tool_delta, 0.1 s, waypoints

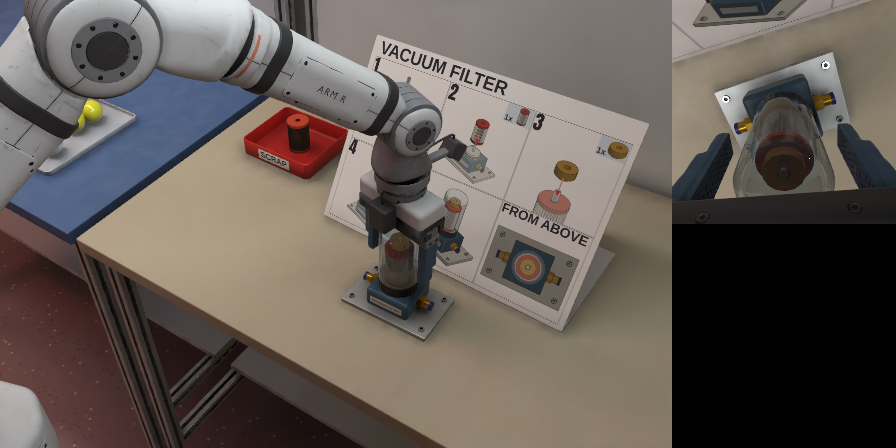R 65 705 715, 0 100 0, 66 0 -75, 85. Base. Camera 799, -2 67 74, 100 3 0

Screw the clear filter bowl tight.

R500500494 B500500500
